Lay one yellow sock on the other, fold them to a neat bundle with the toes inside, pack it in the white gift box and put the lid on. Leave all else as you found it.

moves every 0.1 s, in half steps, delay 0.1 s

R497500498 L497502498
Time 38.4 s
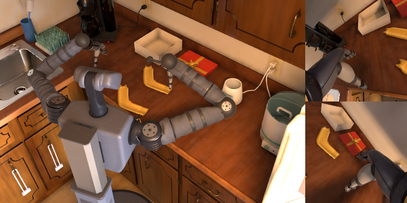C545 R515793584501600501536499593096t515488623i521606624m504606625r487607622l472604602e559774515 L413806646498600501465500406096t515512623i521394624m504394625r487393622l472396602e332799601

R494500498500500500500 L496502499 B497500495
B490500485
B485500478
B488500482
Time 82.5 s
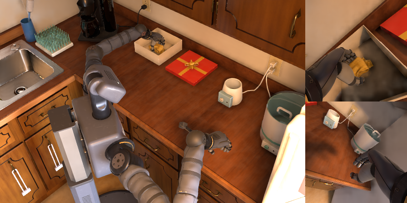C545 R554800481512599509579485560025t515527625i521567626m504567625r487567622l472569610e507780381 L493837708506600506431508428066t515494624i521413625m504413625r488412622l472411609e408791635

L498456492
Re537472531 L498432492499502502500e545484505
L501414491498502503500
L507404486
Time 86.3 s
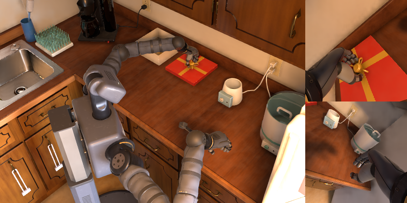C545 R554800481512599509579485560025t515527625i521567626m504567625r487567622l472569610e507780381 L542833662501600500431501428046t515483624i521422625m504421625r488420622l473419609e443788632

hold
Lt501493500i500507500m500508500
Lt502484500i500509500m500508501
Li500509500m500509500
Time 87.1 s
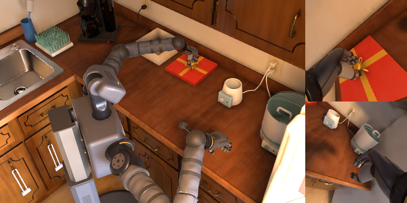C545 R554800481512599509579485560025t515527625i521567626m504567625r487567622l472569610e507780381 L542833662501600500431500428026t517472626i521431627m504431627r488419622l473419609e443788632

Lt500482495i500514496m501513495
Lt498485496
Lt497487496
hold
hold
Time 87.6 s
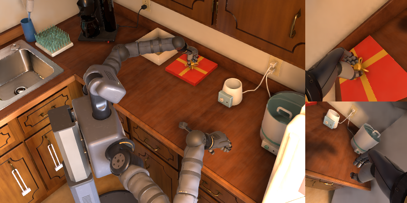C545 R554800481512599509579485560025t515527625i521567626m504567625r487567622l472569610e507780381 L542833662500600500431500428025t517473626i521433626m504434626r488420622l473419609e443788632

Lt497488496
L498498496t497486496
L498480496t497483495
L499456494t497478494e513486495
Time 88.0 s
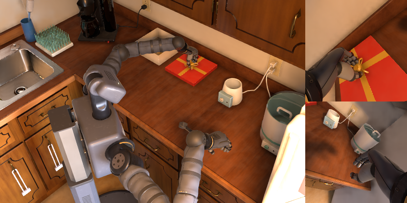C545 R554800481512599509579485560025t515527625i521567626m504567625r487567622l472569610e507780381 L542833662500600500431500428025t515476626i521436626m505435625r488421622l473419609e443788632

L498428492t498473493e519474494
L493408495502502501500t499472493i500508498r500502500e520472492
L480406511e509474494
L463418528e498478499
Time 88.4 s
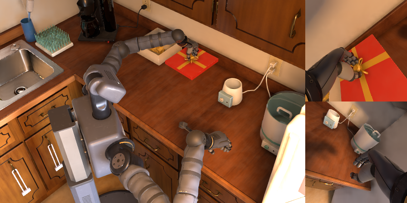C545 R554800481512599509579485560025t515527625i521567626m504567625r487567622l472569610e507780381 L542818662500600500430500428025t513475626i521435626m504434626r488419622l473419609e444782631

L441448549e478494507
L426480565e463506511
L418498572
L418498572
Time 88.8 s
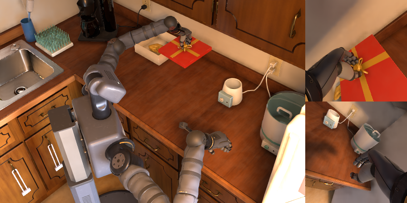C545 R554800481512599509579485560025t515527625i521567626m504567625r487567622l472569610e507780381 L531807673500600500430500428025t513474626i521435626m505434626r488419622l473419609e437779633

L421498569
L422500567
L420500566
L419500568
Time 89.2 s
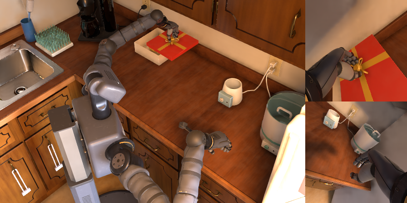C545 R554800481512599509579485560025t515527625i521567626m504567625r487567622l472569610e507780381 L513806690500600500430500428025t513474626i521435626m505434626r488419622l473419609e426781635

L423502566
L432508555
L453516536500500500500
L474524516
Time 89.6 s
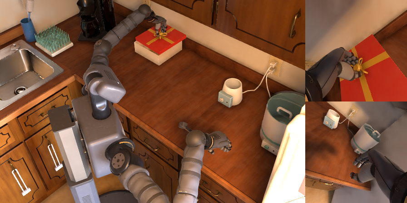C545 R554800481512599509579485560025t515527625i521567626m504567625r487567622l472569610e507780381 L497807706500600500430500428025t513474626i521435626m505434626r488419622l473419609e420782635

L489516502
hold
hold
hold
L498498489
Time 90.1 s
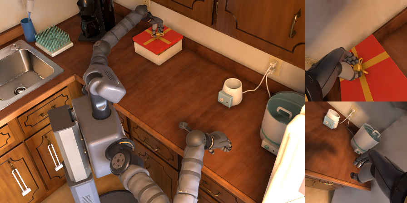C545 R554800481512599509579485560025t515527625i521567626m504567625r487567622l472569610e507780381 L494811709500600500430500428025t513474626i521435626m505434626r488419622l473419609e419783635

L500500490499498502500
L501502491499494504500e547490496
L504502491499492504500
L501502491499492504500
L500506490499494504500
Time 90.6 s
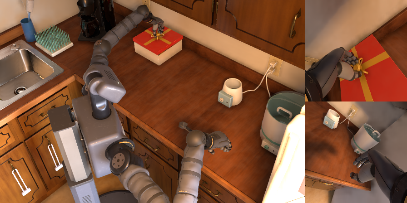C545 R554800481512599509579485560025t515527625i521567626m504567625r487567622l472569610e507780381 L494812709498600499433498426025t513474626i521435626m505434626r488419622l473419609e420782635

L501508488
L501510488
L500510490
L498510492
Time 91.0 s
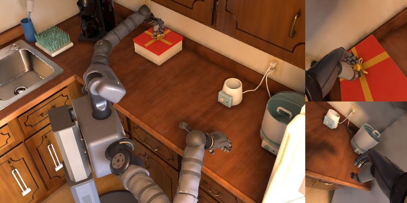C545 R554800481512599509579485560025t515527625i521567626m504567625r487567622l472569610e507780381 L494814709496600499436496424025t513474626i521435626m505434626r488419622l473419609e421782635

L497510491
L498510489
L498510489
L498510492
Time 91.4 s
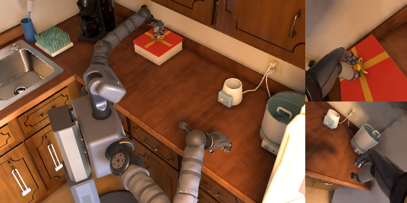C545 R554800481512599509579485560025t515527625i521567626m504567625r487567622l472569610e507780381 L494816709496600499435497424025t513474626i521435626m505434626r488419622l473419609e420783635

L498508492
L497508491
L497510491
L497510491
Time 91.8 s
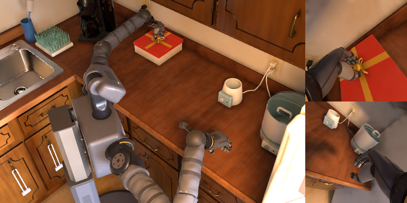C545 R554800481512599509579485560025t515527625i521567626m504567625r487567622l472569610e507780381 L495818709496600499435497424025t513474626i521435626m505434626r488419622l473419609e420784636

L497510491
L497512493t498487496
R498502499 L497498493t498485495
Lt498483495
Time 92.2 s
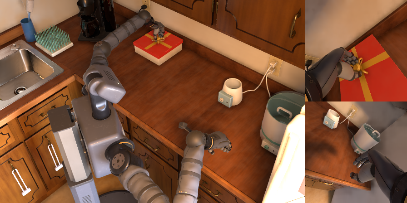C545 R554800481512599509579485559025t515527625i521567626m504567625r487567622l472569610e507780381 L495819709497600499435497424025t513474626i521435626m504434626r488419622l473419609e419785636

L498500492t499479495
Lt500474494
Lt501471493
hold
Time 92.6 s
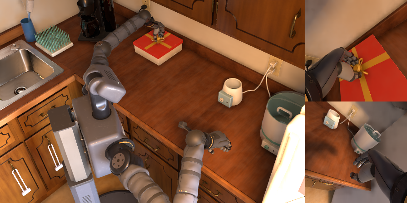C545 R554800481512599509579485560025t515527625i521567626m504567625r487567622l472569610e508780381 L495819709496600499435497424025t513475626i521436626m505435625r488420622l473419609e419785636

Lt498493498i500507498m500508497
Lt499498499i500503499m500503499r500501500
Lt500501500i500499500m500499500r500499500l500499500
Lt500501500i500497500m500498500r500497500l500498500
Lt500502500i500496500m500496500r500496500l500496500
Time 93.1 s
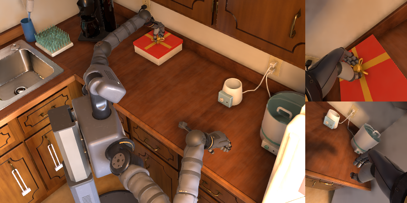C545 R554800481512599509579485560025t515527625i521567626m504567625r487567622l472569610e508780381 L495819709496600499435497424028t513478626i522435626m504434626r488419622l473419609e420785636

Lt500503500i500496500m500496500r500496500l501498500
Lt501508499i500490500m500490500r500490500l500490498
Lt502513499i500484500m500484500r500483500l499484495
Lt502511499m500488500r500488500l499488496
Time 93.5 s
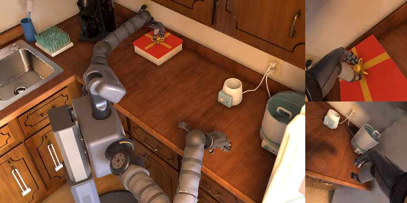C545 R554800481512599509579485560025t515527625i521567626m504567625r487567622l472569610e508780381 L495819709496600499435497424043t513483626i522426626m504425626r488410622l473410608e419785636

Lt501506499r500496499l500496499
Lr500503499l500503501
Lt500500499r500505500l500505502
L497496493t500499500r500506500l500504502
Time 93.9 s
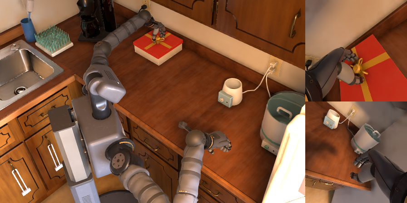C545 R554800481512599509579485560025t515527625i521567626m504567625r487567622l472569610e508780381 L495819709496600499435497424060t515491624i522416626m504416626r488403621l472405607e419785636

L497480491r500507500l500502501
L498458489r500507500
L493434483r500506500l499502500
R500502493 L484418474503500499500r500504500
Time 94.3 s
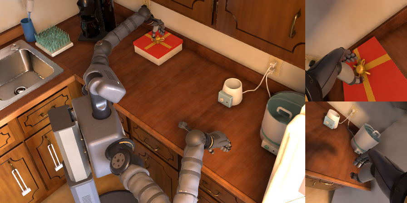C545 R554800481512599509579485560025t515527625i521567626m504567625r487567622l472569610e508780381 L494815709496600499436497424060t515491624i522416626m504416626r488411621l473409609e420783635

L466432454505500496500
L447456439507500493500l501502500
L433474432507500490500
L429484424508502488500
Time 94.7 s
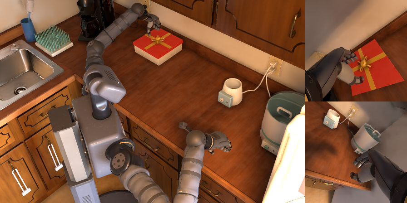C545 R554800481512599509579485560025t515527625i521567626m504567625r487567622l472569610e507780381 L486800700500600504436503423060t515491625i522416626m504416626r488415621l472412609e410782635

L428488421508502488500
L433490422507500490500
L445492435505500493500
L458494452503502495500
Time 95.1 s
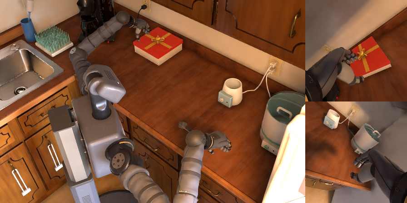C545 R554800481512599509579485560025t515527625i521567626m504567625r487567622l472569610e507780381 L471798684508599511436514424060t515491625i522416626m504416626r488415621l473413609e387788629

L476496468
L491500484498500499500
hold
hold
